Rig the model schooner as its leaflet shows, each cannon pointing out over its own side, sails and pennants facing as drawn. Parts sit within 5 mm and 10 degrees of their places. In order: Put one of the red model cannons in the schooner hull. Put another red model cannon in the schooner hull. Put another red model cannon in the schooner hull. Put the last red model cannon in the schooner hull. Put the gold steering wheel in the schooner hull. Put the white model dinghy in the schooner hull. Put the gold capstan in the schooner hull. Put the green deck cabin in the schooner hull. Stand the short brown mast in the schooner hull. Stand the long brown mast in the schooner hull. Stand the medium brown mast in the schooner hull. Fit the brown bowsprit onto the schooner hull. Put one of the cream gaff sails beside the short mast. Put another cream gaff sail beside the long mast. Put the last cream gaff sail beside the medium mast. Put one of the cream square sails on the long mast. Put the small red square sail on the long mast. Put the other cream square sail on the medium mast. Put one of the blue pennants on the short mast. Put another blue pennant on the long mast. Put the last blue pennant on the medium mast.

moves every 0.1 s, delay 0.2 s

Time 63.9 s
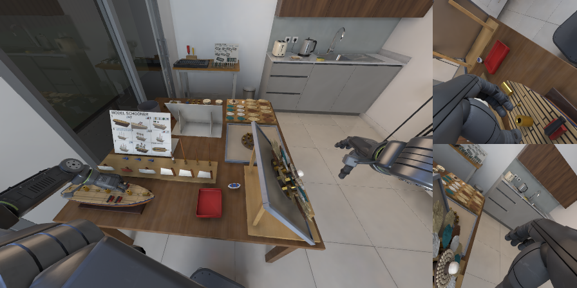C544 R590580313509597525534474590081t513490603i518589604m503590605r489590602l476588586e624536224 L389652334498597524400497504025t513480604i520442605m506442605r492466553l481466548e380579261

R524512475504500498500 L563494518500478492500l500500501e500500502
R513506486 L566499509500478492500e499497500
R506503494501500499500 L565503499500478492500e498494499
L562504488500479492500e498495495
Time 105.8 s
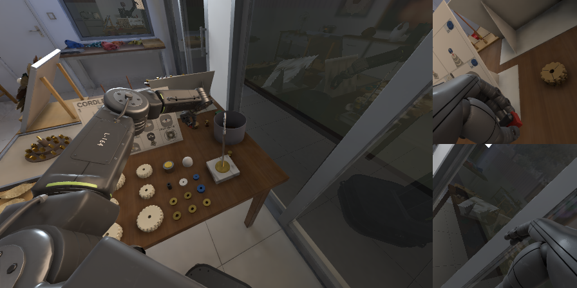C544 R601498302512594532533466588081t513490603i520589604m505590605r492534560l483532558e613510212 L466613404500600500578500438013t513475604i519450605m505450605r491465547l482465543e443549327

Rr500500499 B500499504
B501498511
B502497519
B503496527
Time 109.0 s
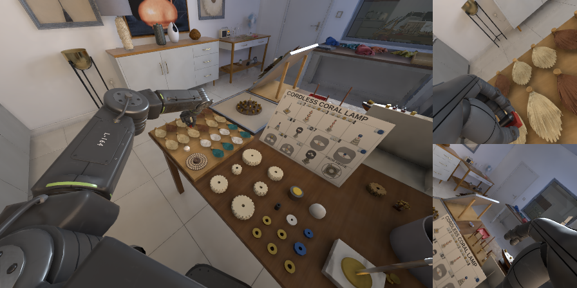C544 R601498302512594532533466588081t513489603i520589604m505590605r491534555l482533550e613510211 L466613404500600500578500438013t512475604i519450605m505450605r491464547l482465543e443549328

hold
hold
hold
hold
R501501499i500499500
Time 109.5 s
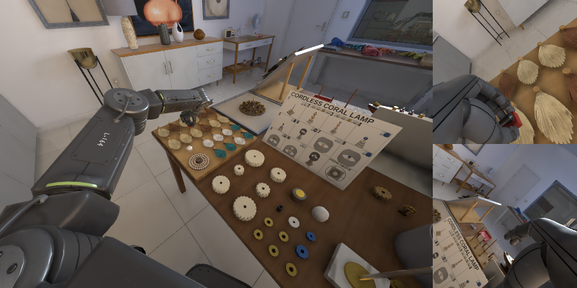C544 R601498302512594532533466588081t513489603i520589604m505590605r491534555l482533550e613510212 L466613404500600500578500438013t512475604i519450605m505450605r491464547l482465543e442549327

R508508499499502501500t500506501i500491501m500494500
R518518498498503501500t500511501i500486501m500488500
R531529496497505502500t500512501i500486501m500488500
R540537495496507502500t500512500i500488500m500488500
R546542495496508503500t500512500i500489500m500488500
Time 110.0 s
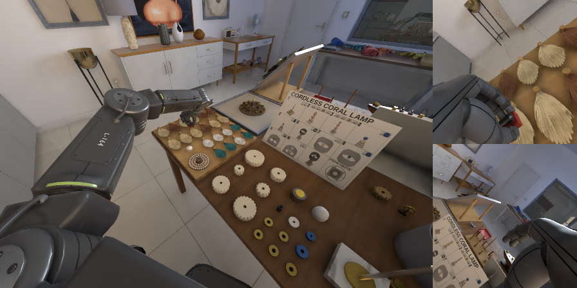C544 R604501302512594531535467588074t513495604i520580605m505583605r491534555l482533550e614512211 L466613404500600500578500438013t512475604i519450605m505450605r491464547l482465543e443549327

R548545497496508503500t500512500i500491500m500488500
R549547498496508503500t500505500i500495500m500495500e511525491
R549547498495509503500t500504500i500497500m500495500
R548546498495509503500t500503500
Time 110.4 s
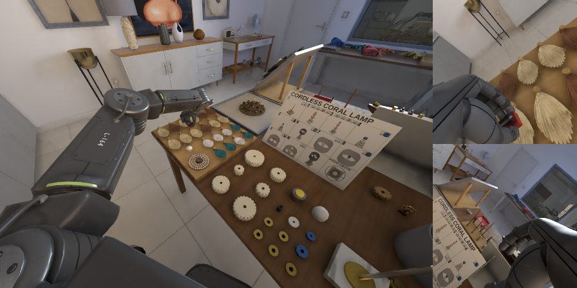C544 R619515301511596526543472586044t513510605i520565606m505568605r491534555l482533550e619522208 L466613404500600500578500438013t512475604i519450605m505450605r491464547l482465543e442549328

R547547498495508503500t500501500m500499500
R545549499496508502500t500505499i500497499m500498499l501500499
R543551498496508502500t500502500i501500500m500499500l501500500
R541553497496508502500t500504500i500498500m500497500
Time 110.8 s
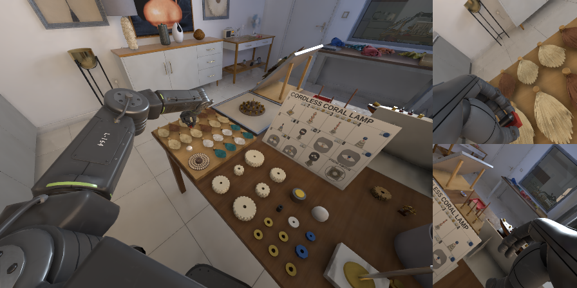C544 R636531300509598519552479583036t513514605i520562606m505563605r491534555l482533550e622530206 L466613404500600500578500438013t512475604i519450605m505450605r491464547l482465543e442549328

R539554497496508502500t500500501i500501500m500500501
R538555497496508502500t500499500i500501500
R536556498496507502500m500501500e502509503
R535557499497507503500e502509505
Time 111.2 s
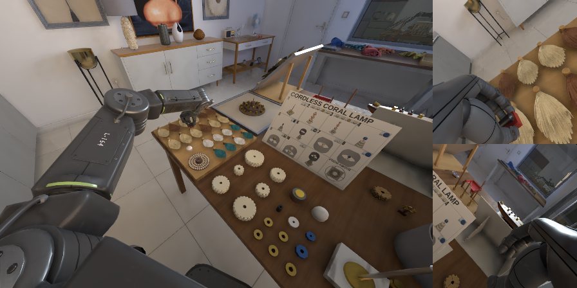C544 R650550300507599514560485578031t513518605i520561605m505562605r491534555l482533550e624537205 L466613404500600500578500438013t512475604i519450605m505450605r491464547l482465543e442549328

R533557499497507502500e503510510
R531559498497507502500
R530560497496507502500
R528561497497507502500
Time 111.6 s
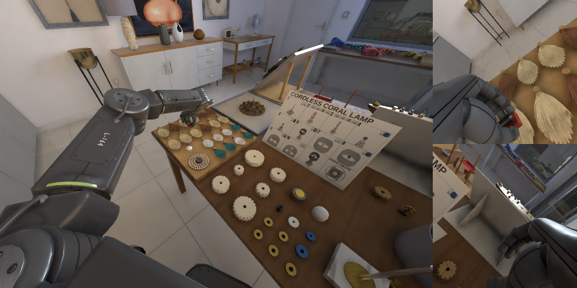C544 R663569299505600509567490574034t513516604i520562605m505562605r491534555l482533550e625541206 L466613404500600500578500438013t512475604i519450605m505450605r491464547l482465543e442549327

R526561497497507502500
R523563498497506502500
R520564499498506501500
R516563500498505501500e501519526
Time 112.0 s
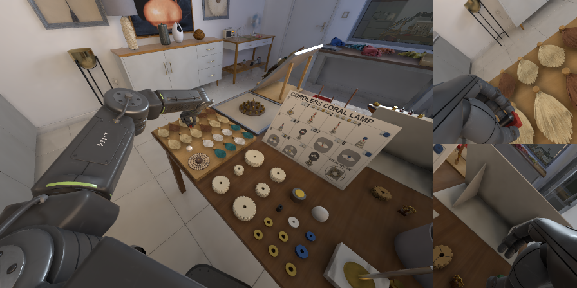C544 R673591298502600504573496568034t513516604i520562605m505562605r491534555l482533550e626544211 L466613404500600500578500438013t512475604i519450605m505450605r491464547l482465543e442549327

R512560500e500522523
R507550500499502500500
R503537500500502500500
R501521501
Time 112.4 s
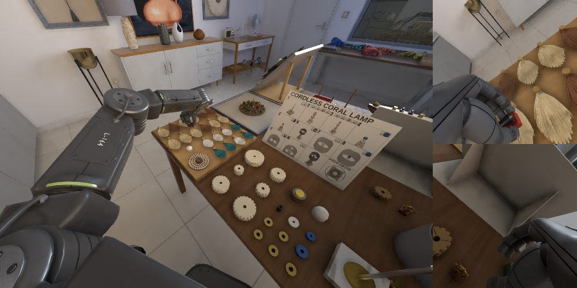C544 R680612298500600500577500564034t513516604i520562605m505562605r491534555l482533550e626550218 L466613404500600500578500438013t512475604i519450605m505450605r491464547l482465543e442548327

hold
R499502500 Lt503484495
hold
hold
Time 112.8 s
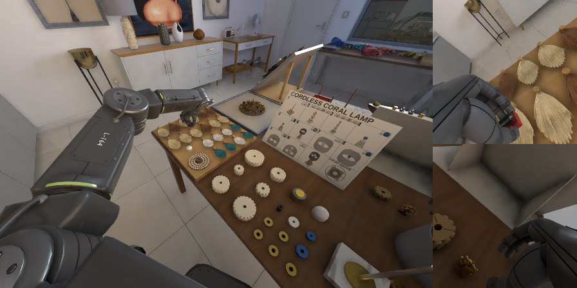C544 R681622298500600500578500563034t513516604i520562605m505562605r491534555l482533550e626553222 L466612404500600500578500438013t512475604i519450605m505450605r491464547l482465543e442548327

hold
hold
R497497499
hold
hold
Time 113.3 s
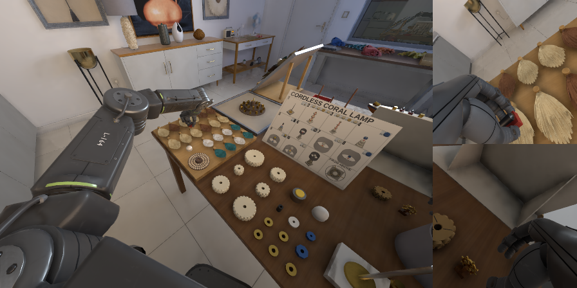C544 R681622298500600500578500563034t513516604i520562605m505562605r491534555l482533550e626553222 L466612404500600500578500438013t513475604i519449605m505450605r491464547l482465543e442548327

hold
hold
R497502502500504500500
R495505504500508500500 Lt500484495i499508497
R493508506500512500500
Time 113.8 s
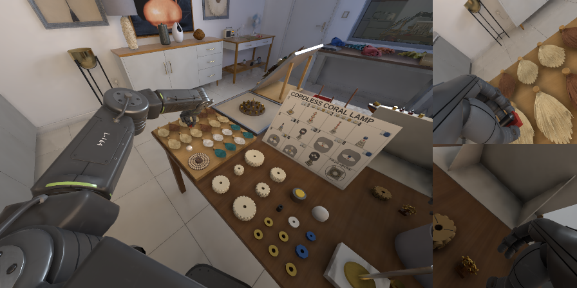C544 R681622298500600500578500563034t513516604i520562605m505562605r491534555l482533550e626553222 L466612404500600500578500438013t513475604i519449605m505450605r491464547l482465543e442548327

R491510508500514500500
R490513508500514499500
R491516507500513499500
R493520505500510500500
